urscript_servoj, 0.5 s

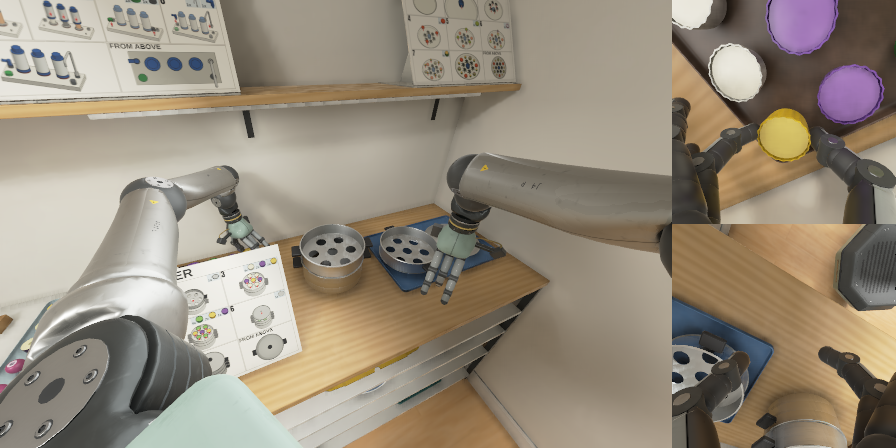R joints 117 -15 -133 55 -61 49 -18, 625 61 189, 0 0 -100, -100 -2 0, 65, tips 0 -42 145, 23 102 129, 0 40 147, -23 102 129. L joints 102 68 -130 45 -73 33 -7, 450 696 47, 4 -17 -98, -25 95 -17, 42, tips 0 31 145, 23 -88 140, 0 -29 146, -23 -88 140. Torso joints 753. Base. Head 36 35. Camera 127 55 636, 66 47 -58, 58 -81 0
servoj([2.0450, -0.2595, -2.3140, 0.9655, -1.0628, 0.8477, -0.3152]) # right
rq_move(124) # right
set_thumb([0.000, -0.042, 0.145]) # right
set_index([0.023, 0.102, 0.129]) # right
set_middle([0.000, 0.040, 0.147]) # right
set_ring([-0.023, 0.102, 0.129]) # right
servoj([1.7748, 1.1880, -2.2655, 0.7825, -1.2740, 0.5781, -0.1213]) # left
rq_move(170) # left
set_thumb([0.000, 0.031, 0.145]) # left
set_index([0.023, -0.088, 0.140]) # left
set_middle([0.000, -0.029, 0.146]) # left
set_ring([-0.023, -0.088, 0.140]) # left
set_torso([0.753])
set_base([0.000, 0.000, 0.0000])
set_head([0.6212, 0.6185])

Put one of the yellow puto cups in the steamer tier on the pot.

servoj([2.0456, -0.2582, -2.3127, 0.9677, -1.0629, 0.8462, -0.3146]) # right
rq_move(123) # right
set_index([0.023, 0.102, 0.130]) # right
set_middle([0.000, 0.041, 0.147]) # right
set_ring([-0.023, 0.102, 0.130]) # right
servoj([1.8116, 1.1925, -2.2665, 0.7905, -1.3093, 0.5615, -0.1325]) # left
rq_move(199) # left
set_thumb([0.000, 0.026, 0.144]) # left
set_index([0.023, -0.089, 0.140]) # left
set_middle([0.000, -0.024, 0.145]) # left
set_ring([-0.023, -0.089, 0.140]) # left
set_base([0.000, 0.000, -0.0002])
set_head([0.6191, 0.6190])
